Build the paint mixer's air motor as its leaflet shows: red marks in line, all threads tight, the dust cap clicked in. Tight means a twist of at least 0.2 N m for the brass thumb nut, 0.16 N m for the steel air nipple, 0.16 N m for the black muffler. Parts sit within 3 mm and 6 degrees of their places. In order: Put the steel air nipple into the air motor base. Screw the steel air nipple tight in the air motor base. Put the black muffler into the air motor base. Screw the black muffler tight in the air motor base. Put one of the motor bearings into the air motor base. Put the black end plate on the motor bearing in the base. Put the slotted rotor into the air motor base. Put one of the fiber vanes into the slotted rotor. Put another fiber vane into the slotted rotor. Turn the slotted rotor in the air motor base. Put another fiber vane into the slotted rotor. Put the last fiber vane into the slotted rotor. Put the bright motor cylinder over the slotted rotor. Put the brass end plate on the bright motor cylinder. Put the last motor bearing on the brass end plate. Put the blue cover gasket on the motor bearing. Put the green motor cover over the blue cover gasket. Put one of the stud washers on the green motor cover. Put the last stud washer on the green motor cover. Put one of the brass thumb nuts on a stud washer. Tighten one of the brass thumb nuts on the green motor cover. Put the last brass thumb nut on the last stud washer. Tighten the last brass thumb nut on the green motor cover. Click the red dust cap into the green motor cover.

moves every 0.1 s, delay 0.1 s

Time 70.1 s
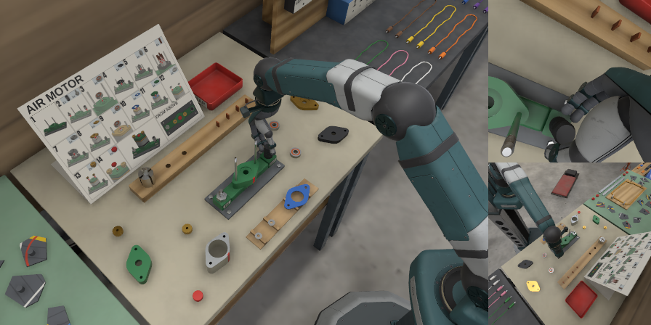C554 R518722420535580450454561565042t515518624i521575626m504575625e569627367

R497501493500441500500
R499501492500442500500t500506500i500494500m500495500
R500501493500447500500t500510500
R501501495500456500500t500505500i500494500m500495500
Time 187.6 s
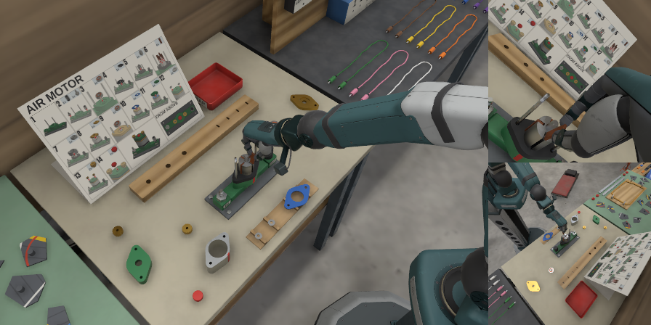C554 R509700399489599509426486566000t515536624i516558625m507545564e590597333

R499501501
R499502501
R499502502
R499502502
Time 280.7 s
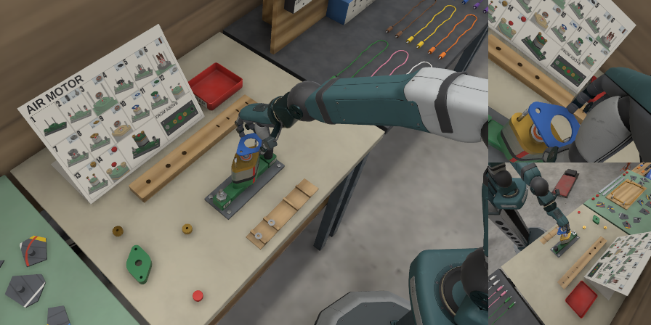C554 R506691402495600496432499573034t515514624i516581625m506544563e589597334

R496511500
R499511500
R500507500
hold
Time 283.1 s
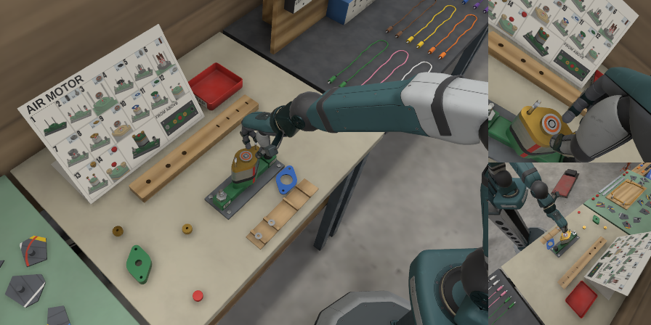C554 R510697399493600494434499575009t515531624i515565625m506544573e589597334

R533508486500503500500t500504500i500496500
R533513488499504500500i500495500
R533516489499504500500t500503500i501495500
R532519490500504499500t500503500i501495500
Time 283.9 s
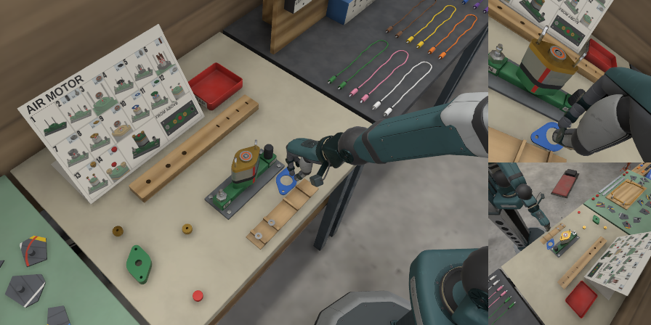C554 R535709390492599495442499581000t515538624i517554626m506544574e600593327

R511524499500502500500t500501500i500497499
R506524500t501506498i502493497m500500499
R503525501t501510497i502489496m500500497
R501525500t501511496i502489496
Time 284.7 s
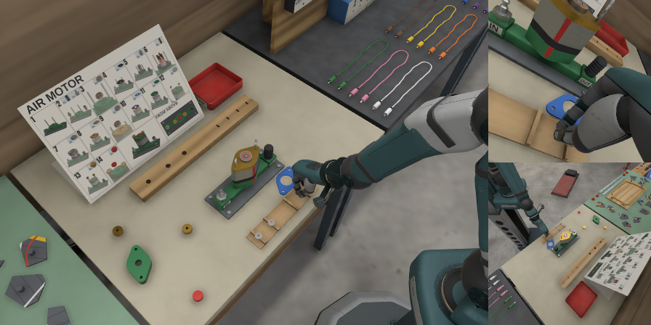C554 R539729389492600495444500583000t515540624i517550625m506544569e590598340

R500505500m500500497
Rm500500497
Rm500500497
R499499502m500500497
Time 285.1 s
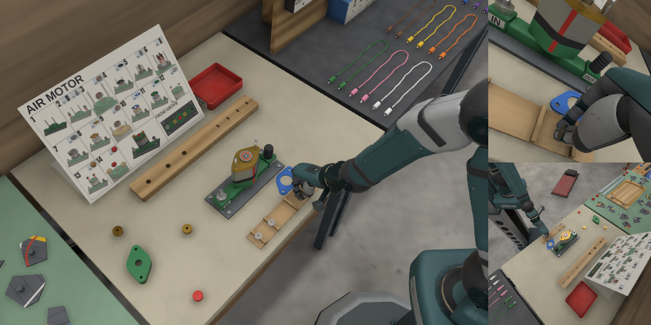C554 R539732389491599495444499583000t515540624i517550625m506544566e587600342

R496496508500499499500m500501498
R492494515501498498500m500501498
R490495521502497497500
R489498524503496497500
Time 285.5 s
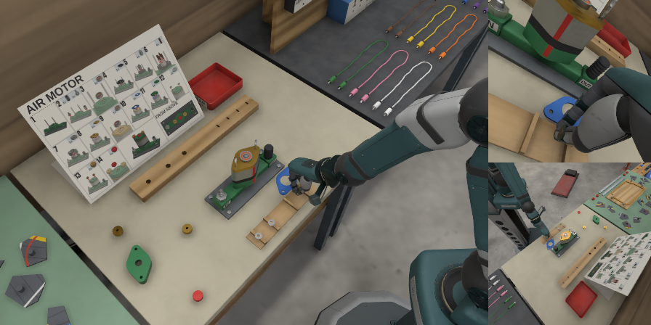C554 R537730393493600496442500582000t515540624i517550625m506545563e587600343

R489500525503495496500
R490502524504495496500
R493507517503496498500
R497510509
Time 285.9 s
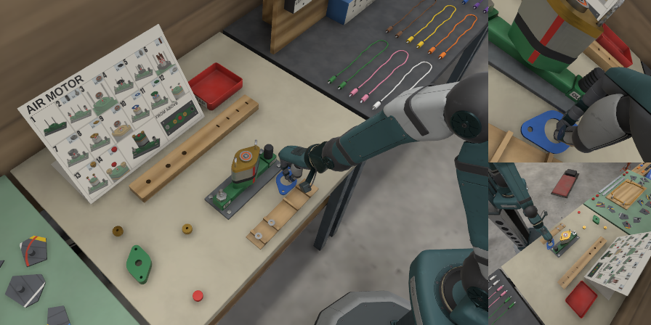C554 R532731404499600500436499577000t515541624i517550625m506545563e584604348

R499508503
R500503501500500500500
hold
hold
R500502500
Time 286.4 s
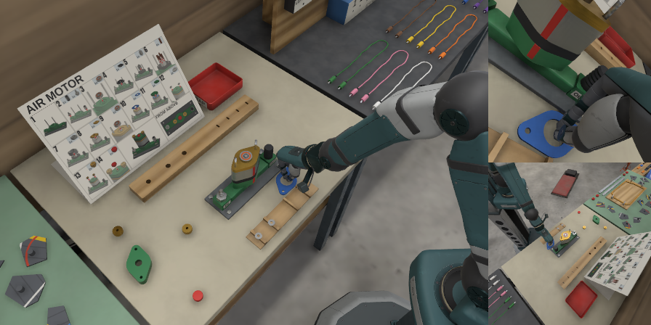C554 R532733405499600500436499577000t515541624i517550625m506545563e583605350

R500504501
R500505501
R501505501
R503503502500501500500
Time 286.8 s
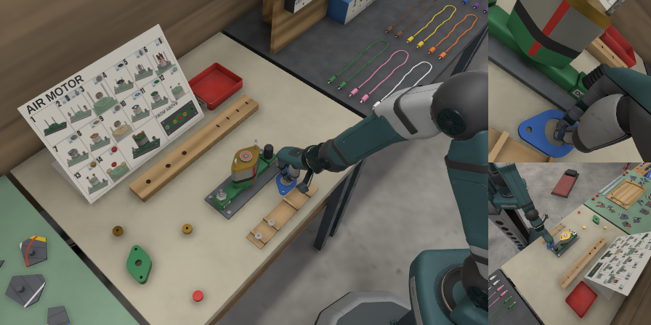C554 R532735405499600500436499577000t515541624i517550625m506545563e582606351

R505502504
R506501506500502500500
R507501507500502500500
R509502508500503500500
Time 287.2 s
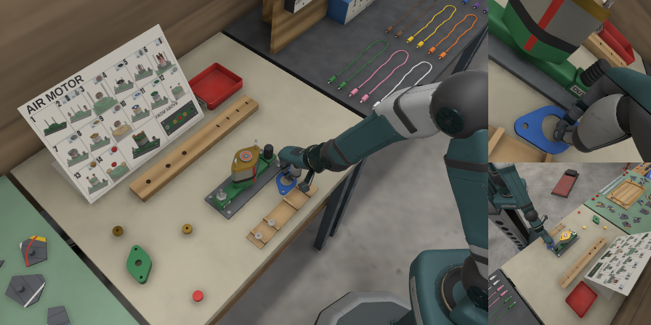C554 R533735406499600500438499578000t516541624i517550625m506545563e582607352

R511502510500503500500
R512501512500503500500
R512501513500503500500
R512502513500504500500
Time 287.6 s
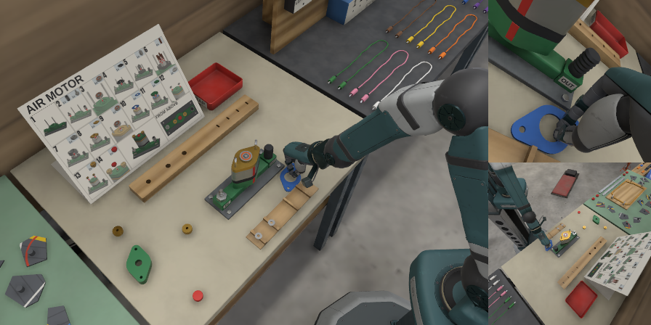C554 R537735410499600500441499581000t516541624i517550625m506545563e584607353

R513502513500504500500
R513502513500504500500
R513502513500503500500
R512501512500503500500
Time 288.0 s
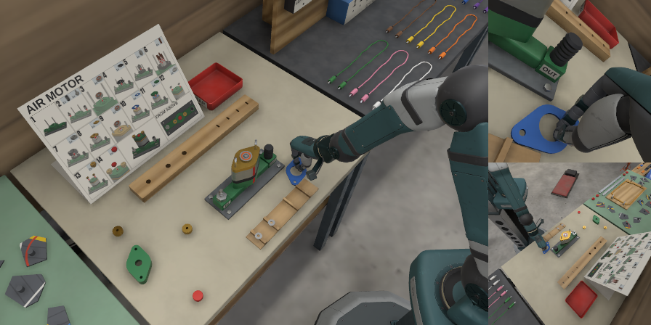C554 R542735415499600500446499584000t516541624i517550625m506545563e586607355

R512501511500503500500
R508501507
hold
R502501501
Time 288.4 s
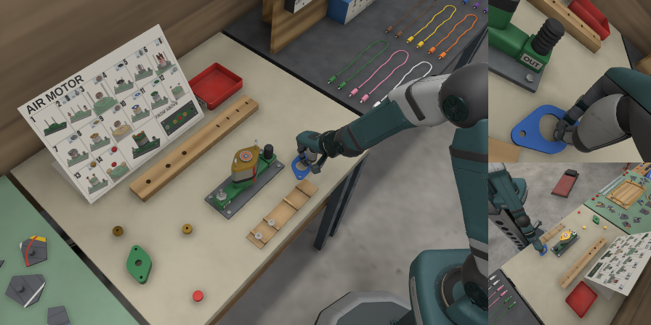C554 R546735419499600500449499586000t516541624i517550625m506545563e587608357

hold
R501501500
R498501498500499500500
R496501495
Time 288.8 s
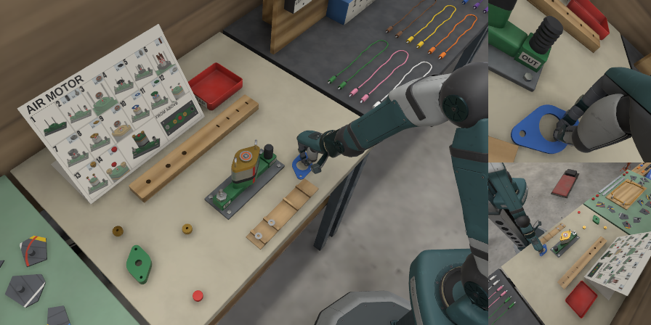C554 R546735419499600501449499586000t515541624i517550625m506545563e587607357

R498501493500498500500
R501501491
R504501491
R506501492500501500500
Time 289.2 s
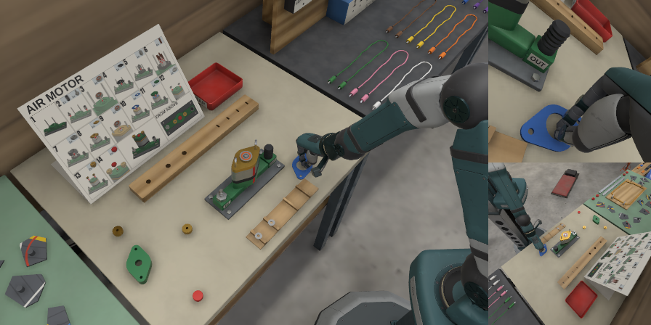C554 R546735416500600501447499585000t515541624i517551625m506545563e587607356

R507501494
R507501495500501500500
R507501495
R508501495500501500500
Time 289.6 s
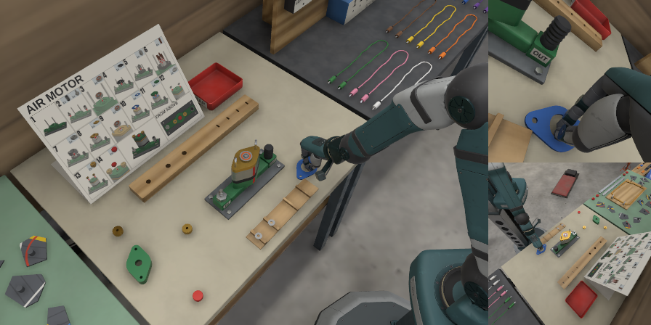C554 R548735414499600501448499586000t515541624i517551625m506545563e588606355

R508501495
R507501495499501500500
R505501497
hold
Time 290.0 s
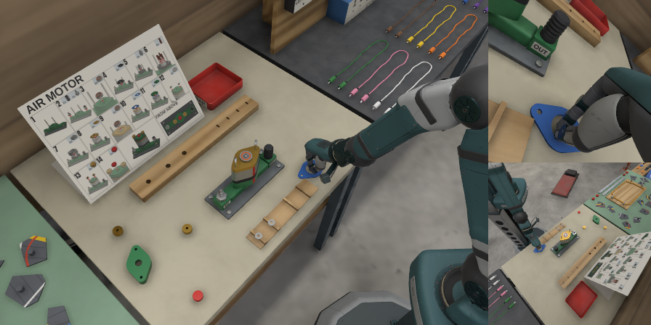C554 R551735412499600501450499586000t515541624i517551625m506545563e589605354

hold
hold
R501501498
R502502497500500500500
hold
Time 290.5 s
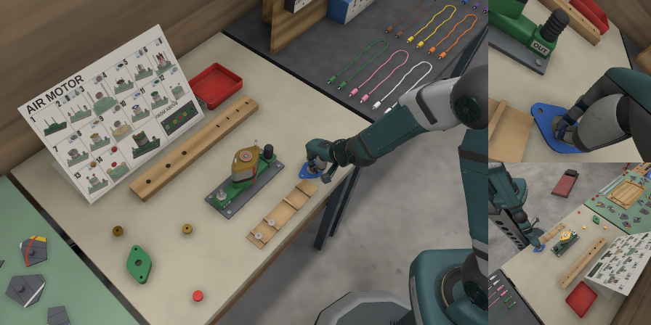C554 R551735412499600500450499587000t515541624i517551625m506545563e590605353

R501501498
R502497499
R503492500
R504487498
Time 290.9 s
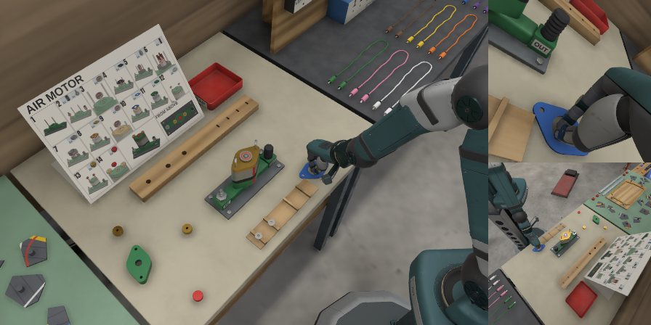C554 R552735411499600500450499587000t515541624i517551625m506545563e590604353

R506486495499501500500
R505490495
hold
hold
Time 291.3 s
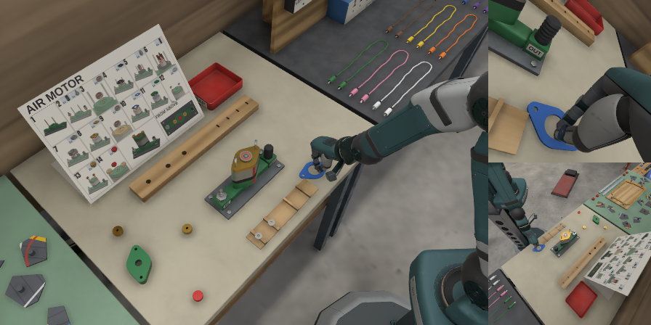C554 R554730410499600500451500587000t515541624i517551625m506545563e593601349

hold
Rt501507497i501493497
Rt500495501i498508502m500499502
Rt500476504i497526504m500499505
Rt499461502i498547500m500500507
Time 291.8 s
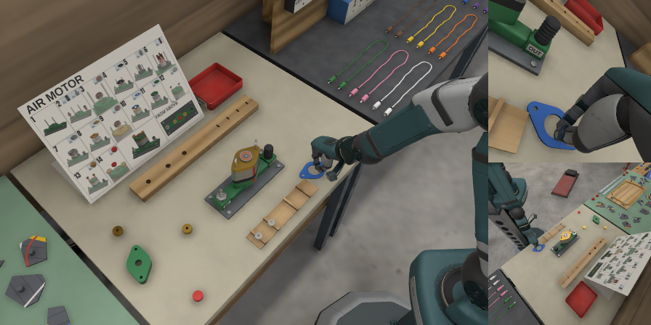C554 R554730410500600500451500587000t515540624i517552626m506545563e593601348

Rt500455498i499546496m500501507
Rt501468496m500499506
Rt501481496i500517496m500499505
hold
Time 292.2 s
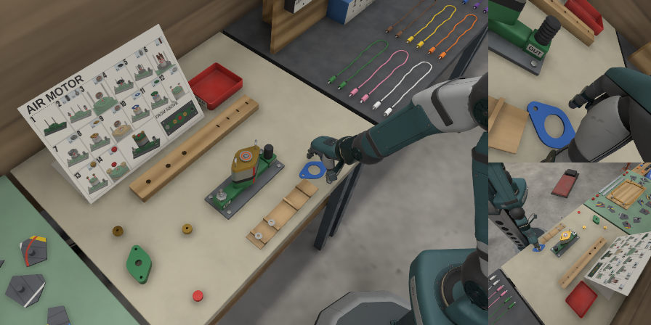C554 R554730410500600500451500587063t515493624i515599626m507544572e593601348

hold
hold
Rt500507501i500495501
Rt500515500i500488501
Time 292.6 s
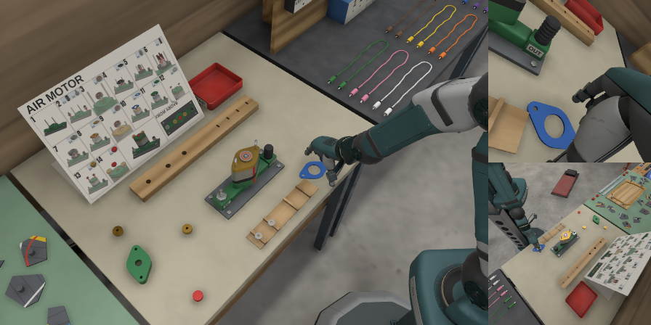C554 R554730410500600500451500587070t515489623i515604624m506544574e593601348

Rt500516498i500487501
Rt500513493
Rt500513485i500491490
Rt500511485i500489484
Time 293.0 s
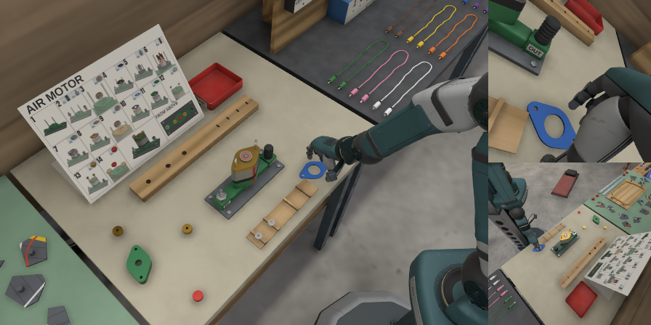C554 R554730410500600500451500587045t516507620i515590625m506544574e593601348

Rt501512489i501490483
Rt501512495i501491490
Rt501507498i502490496
Rt501505499i502490499
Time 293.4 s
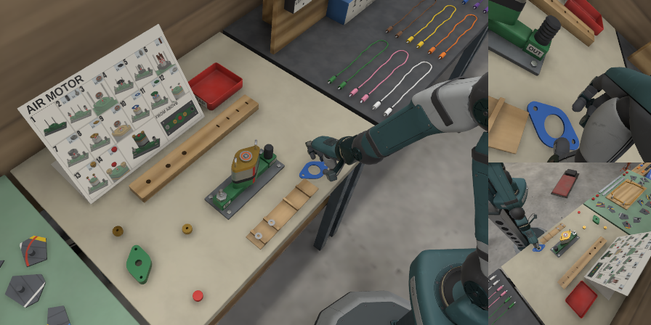C554 R554730410500600500451500587022t516522607i516576608m506544574e593601348

Ri501495500
Rt500505500i500495500
Rt499498500i500498499
Rt500499500i500497500
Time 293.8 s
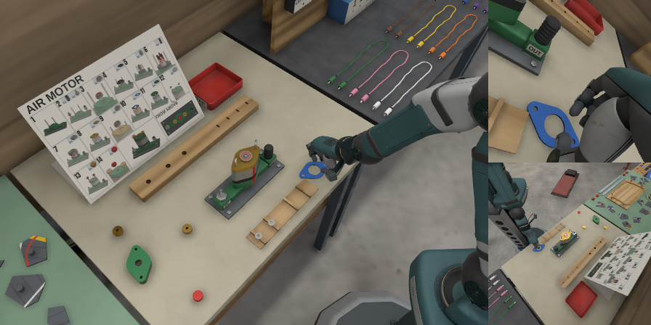C554 R554730410500600500451500587014t517527606i517567608m507544574e593601348

Rt500501500i500499500
Rt501503500
Rt500503499i500496499
Rt501507498i502492497m500500497
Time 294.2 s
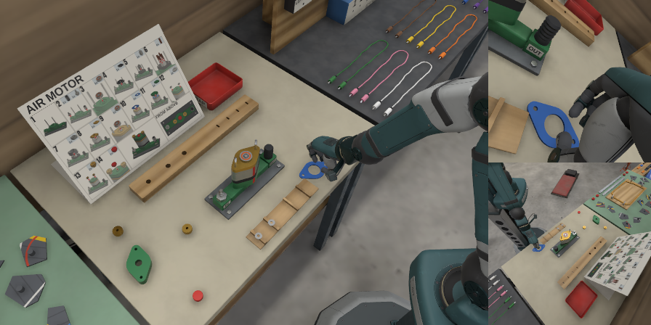C554 R554730410500600500451500587012t517527606i517566608m507544574e593601348

Rt500501500i500499500m499500500
R501506499i499503501m500500501
R502513498i499505502m500500502
R503517497
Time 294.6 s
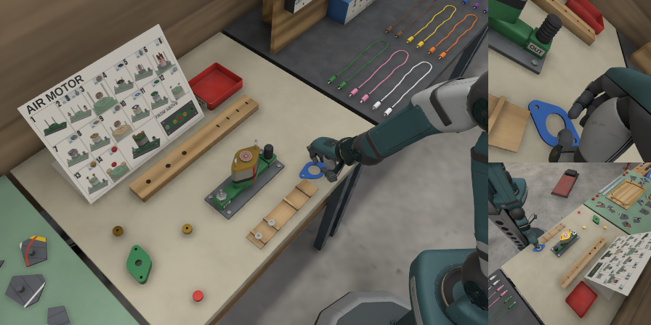C554 R554732409500600500451500587009t517529606i518564607m506543574e593601349

R503517497500500500500
R503511498
hold
hold
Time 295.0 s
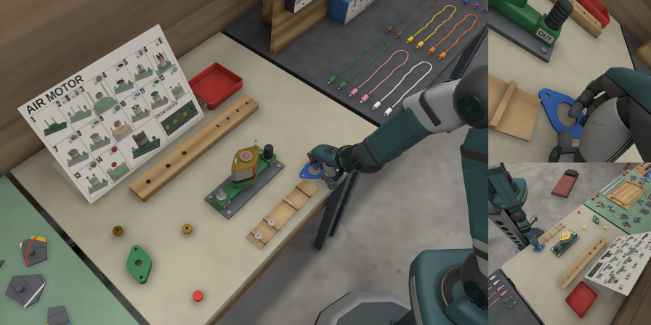C554 R555737409500600500451500587011t517529606i518565608m506544574e591604353

hold
R500504500
R500508500
R500508500
R500504500
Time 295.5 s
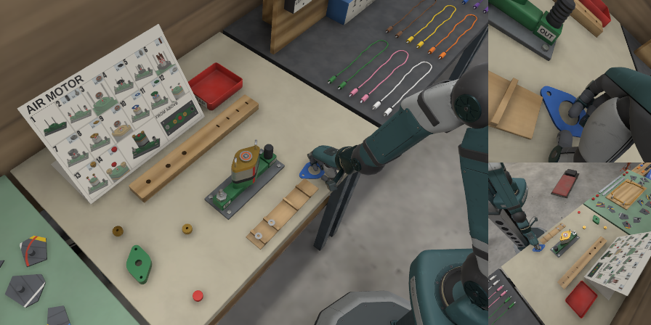C554 R555739408500600500451500587011t517529606i518565608m506544574e590605355

hold
hold
Rt500504500i500495500
hold
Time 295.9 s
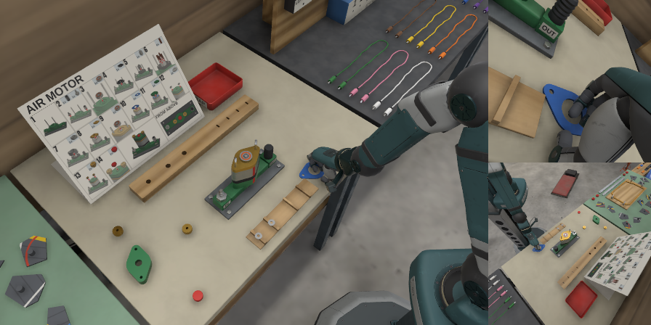C554 R555740408500600500451500587011t517529606i518565608m506544574e589606355

Rt500504500i500495500
Ri501495500
Rt501502500i501495500
Rt501498500i501495500
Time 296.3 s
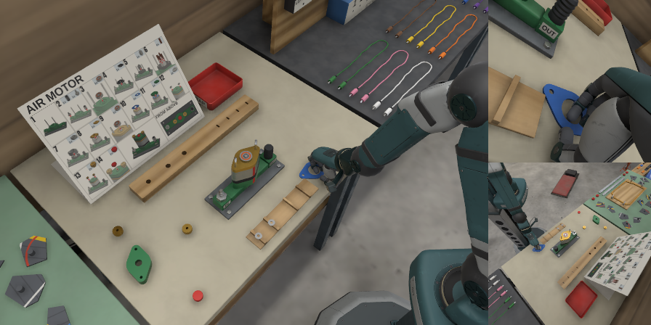C554 R555740408500600500451500587003t517533606i518559608m506544574e589606355

Rt500496500i500495500
Ri500495500
Rt500501500i500499499
Rt500504499i500499498m500500498
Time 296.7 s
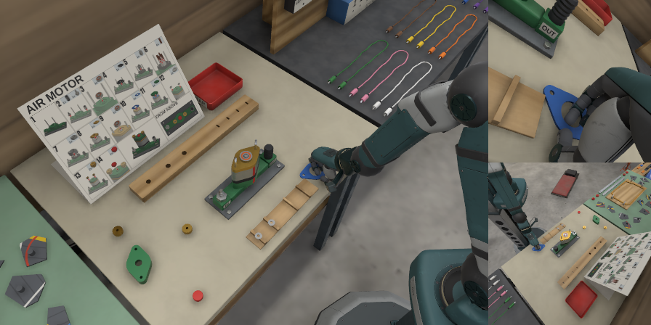C554 R555740408500600500451500587003t518530606i519553608m506543574e589606355

Rt500506499i500498498m500500497
hold
R500498500m500500497
R500495500i501496498m500500497
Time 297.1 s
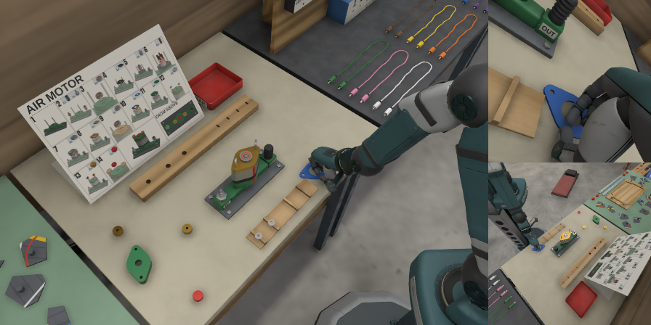C554 R555740408500600500451500587001t518533607i519555608m507544572e590606355

R501492500m500500497
R501490500500500500500m500500497
R501492500
Rm500500497
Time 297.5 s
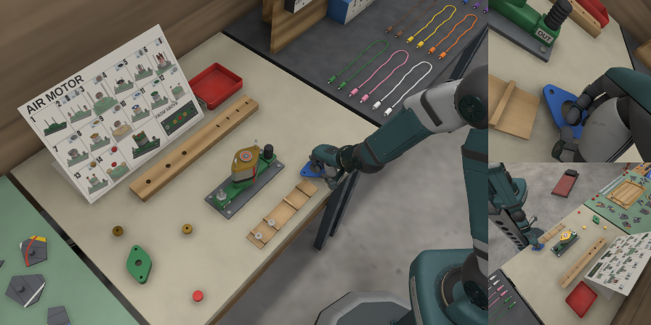C554 R555736409500600500451500587001t518534607i519555608m507544568e591604353

hold
hold
R499491501m500501498
R498482501
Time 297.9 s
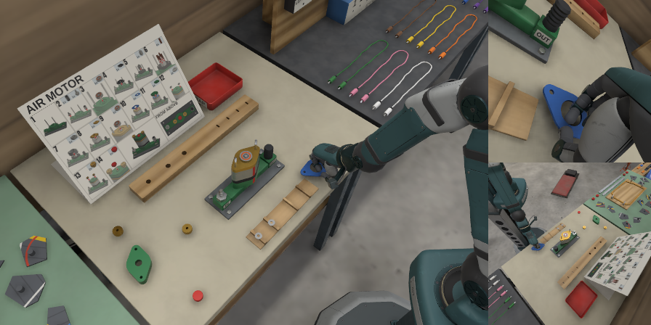C554 R556736408500600500451500587001t518534607i519555608m507544565e591604352

R496477500500499500500
R493477499500498500500
R487474497500496499500
R481470493500494499500
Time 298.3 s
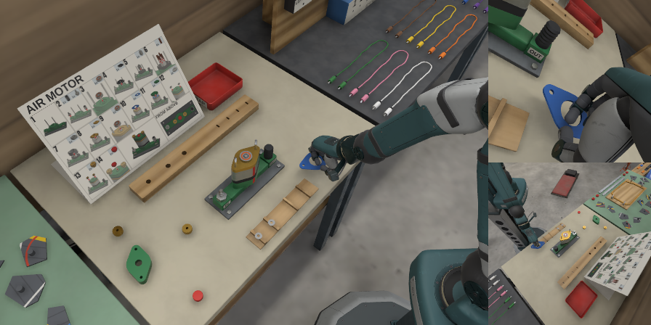C554 R553727408500600500450500586001t518534607i519555608m507545564e594600346

R476466491500492499500
R474466490500492499500
R472465492500491499500
R471464493500491499500
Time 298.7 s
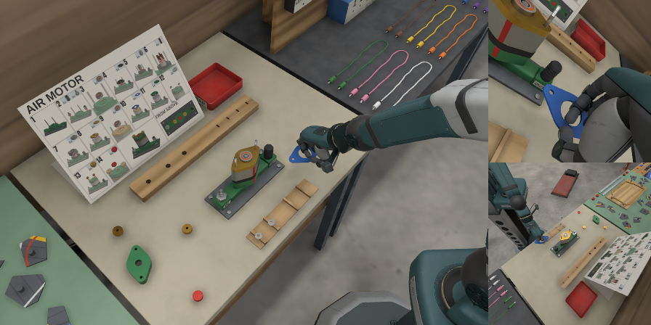C554 R544713405502600500441501580001t518534607i519555608m507545564e597595336

R469464493501491499500
R467466492500492499500
R464474493500492500500
R462481494500492500500
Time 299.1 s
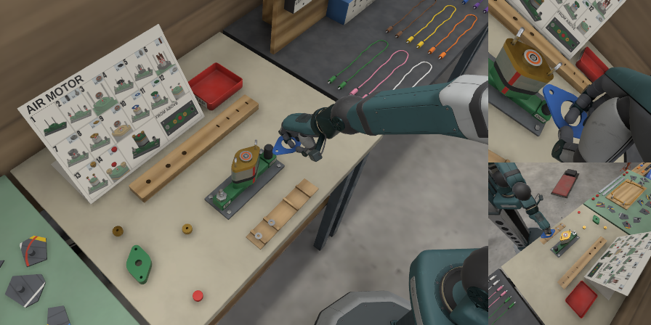C554 R532699403504600501431501572001t518534607i519555608m507545564e599594330

R461489495500492500500
R461494495500493500500
R463499496500494500500
R468501497500495501500
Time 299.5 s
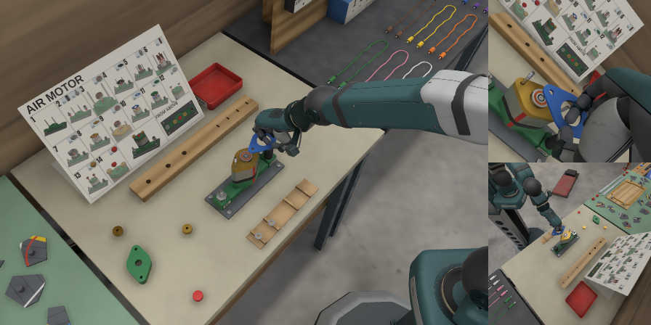C554 R517695401504600502424502565001t518534607i519555608m507545564e594595332

R477504497500497501500
R485506498500498501500
R492510498
R497511498
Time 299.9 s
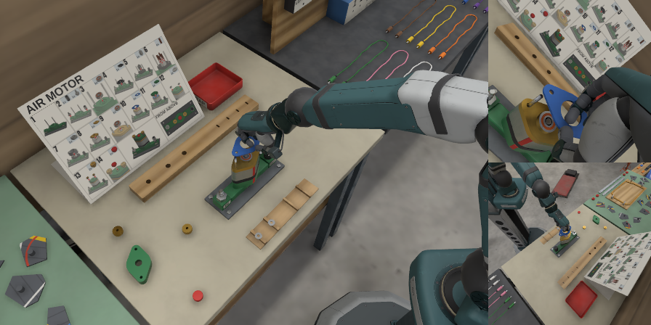C554 R508696401504600502421501561001t518534607i519555608m507545564e588597335

R500508498
R500503499
hold
R500500500
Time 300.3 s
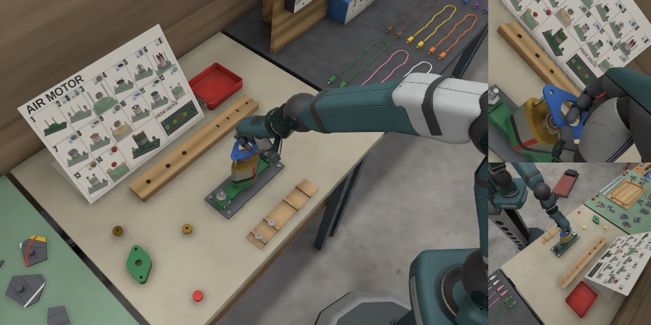C554 R508699400503600502421501561001t518534607i519555608m507545564e587598336

hold
R501500500
R501501499
R501502499
hold
R500502500
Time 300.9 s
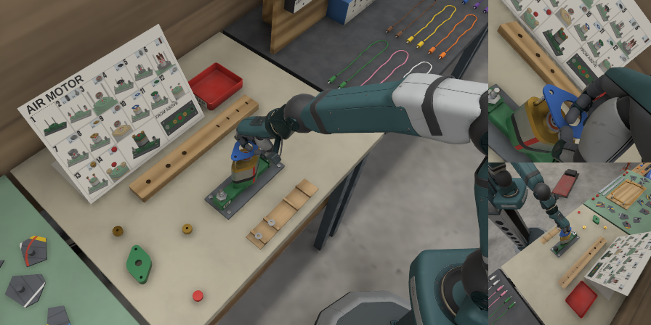C554 R508700400503600502421501561001t518534607i519555608m507545564e587598336

R500502500
R500502500
hold
hold
